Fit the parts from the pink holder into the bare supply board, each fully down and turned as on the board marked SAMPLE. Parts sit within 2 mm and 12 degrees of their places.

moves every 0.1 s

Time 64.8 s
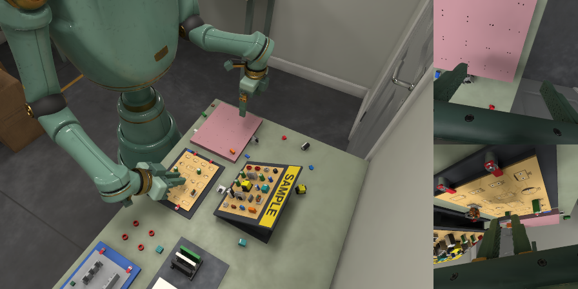C551 R478683365562564545434512574018e393633390 L533674432500600501551499586110e483632482

R501500499487489500500
R500499498487489499500
R500499498487489499500
R501500499486489500500
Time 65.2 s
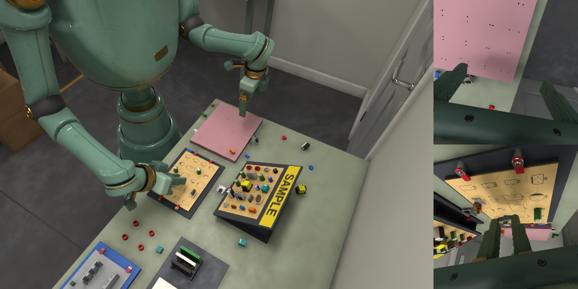C551 R478683364555573541423526558018e393633388 L533674432500600501551499586110e483632482

R501500500486489500500
R501499499487489499500
R500499499487489499500e501501501
R500499498487489500500
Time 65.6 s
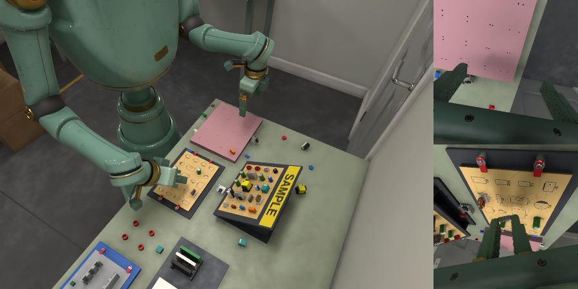C551 R478683364549580534415537537018e393633387 L533674432500600501551499586110e483632482

R500500499487490500500
R500500499487490499500
R500500499487489499500
R501499499487489500500
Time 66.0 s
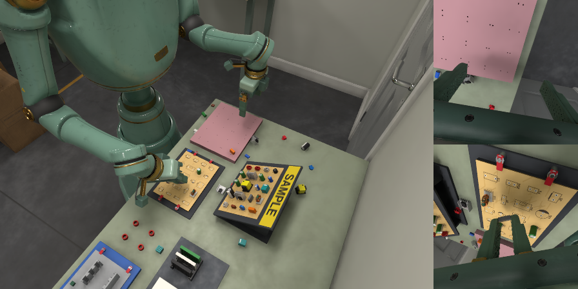C551 R478683363545586525411542515018e393633387 L533674432500600501551499586110e483632482

R501499499487489500500
R501500499487489499500e499500502
R501500499487489499500e499500503
R501500499487490500500
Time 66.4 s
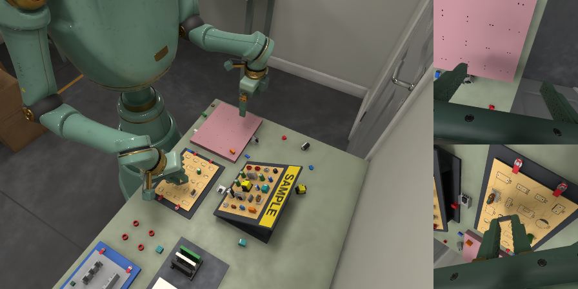C551 R478683362542590515410543491018e392632387 L533674432500600501551499586110e483632482

R500501500487489500500
R500500499487489499500
R500500498487489499500
R500500498487489500500
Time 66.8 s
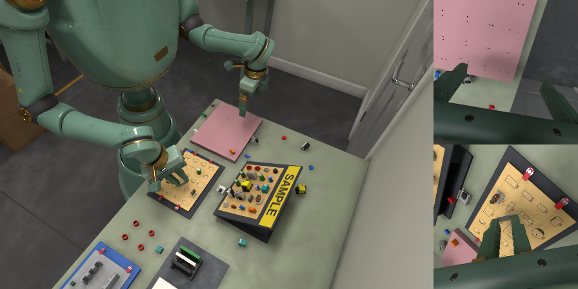C551 R478683362541591504414540467018e390632386 L533674432500600501551499586110e483632482

R500500499487490499500
R501500499487490499500
R500500499486489500500e495499501
R500500499486489499500e494498501
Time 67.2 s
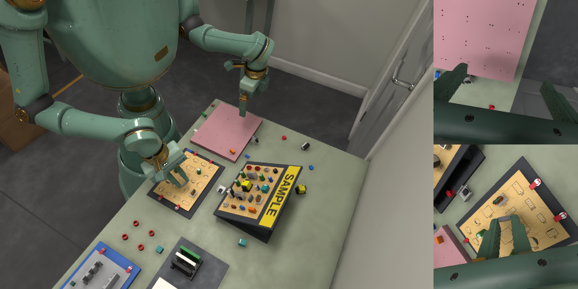C551 R479684361541591492421531446018e388631386 L533674432500600501551499586110e483632482

R500500500487489499500e493498498
R500500499487489499500e494498496
R500501498487489500500e494497496
R500501499487489500500
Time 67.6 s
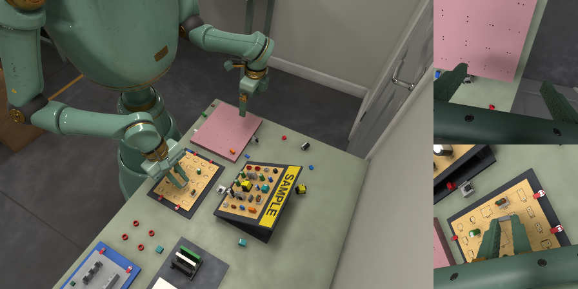C551 R479684360544588481432519429018e385630385 L533674432500600501551499586110e483632482

R500500500487489499500
R500500499487489499500
R501500498487490499500
R500501498488490499500
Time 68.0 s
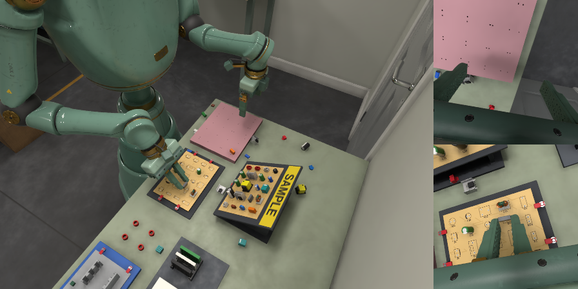C551 R479684359549583472445504416018e382629382 L533674432500600501551499586110e483632482

R500507500493494500500
R500513500498498500500
R500510500
hold
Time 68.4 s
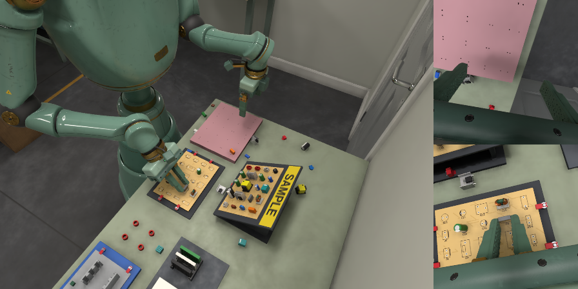C551 R479688359550581470448500414018e382628381 L533674432500600501551499586110e483632482

hold
hold
R501501500499500500500
R501502500
R501502500
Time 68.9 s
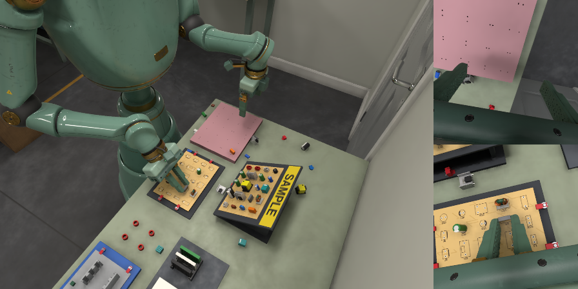C551 R479688359550581470448500414018e382628381 L533674432500600501551499586110e483632482

R500502500
R500502500
R499502500
R499504500
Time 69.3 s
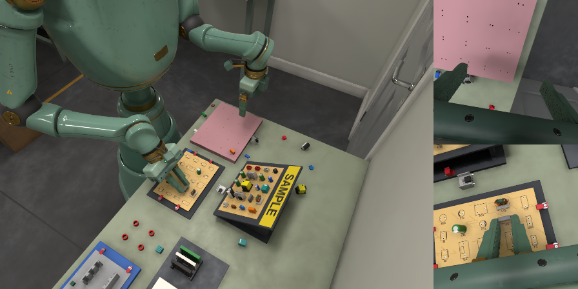C551 R480689359551581470448500414018e382628381 L533674432500600501551499586110e483632482

hold
R499505500
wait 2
R499503500
R499501500
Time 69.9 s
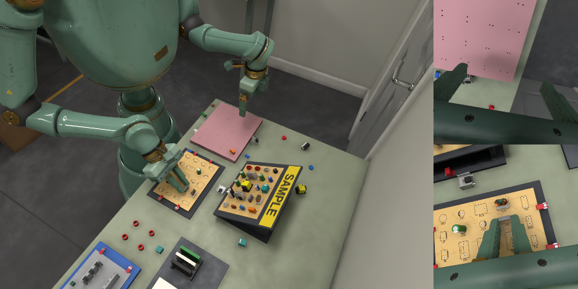C551 R480689359551581469448500414018e382628381 L533674432500600501551499586110e483632482

R499499500
hold
hold
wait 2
R500500501
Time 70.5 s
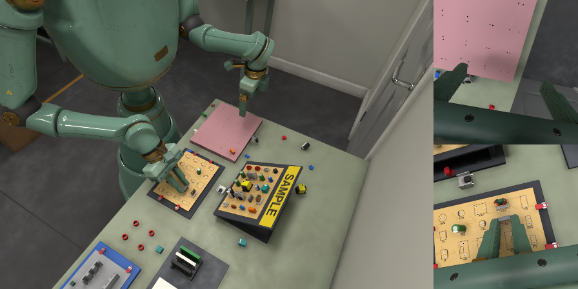C551 R479689359550581470448500414018e382628381 L533674432500600501551499586110e483632482

R500501501
hold
R500501500
R499502500
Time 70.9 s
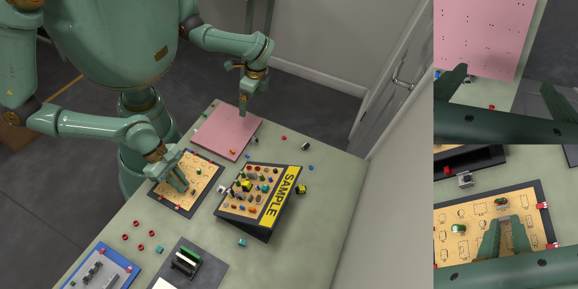C551 R480689359550581470448500414018e382628381 L533674432500600501551499586110e483632482

Re500502505
hold
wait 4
R500501500
hold
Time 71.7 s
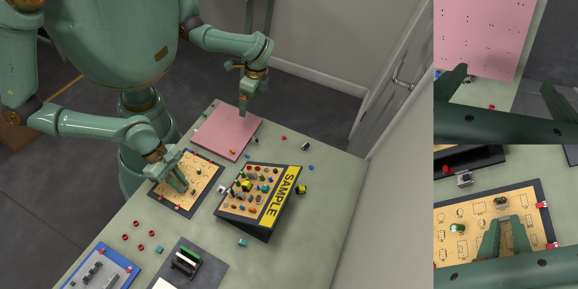C551 R479690359550581470448500414018e382629382 L533674432500600501551499586110e483632482

R500501501
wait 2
R500501501500500501506
R500500501
hold
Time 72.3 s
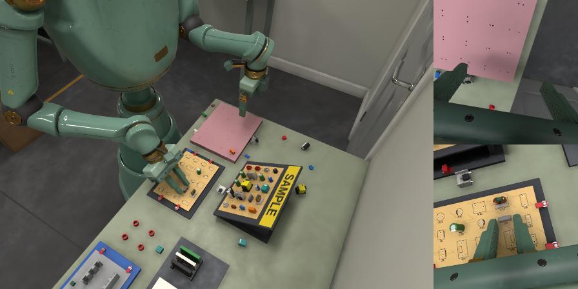C551 R479690359549581470448499414023e382629382 L533674432500600501551499586110e483632482

R500500501
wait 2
R499496501
R498490501500500500505
R498481501
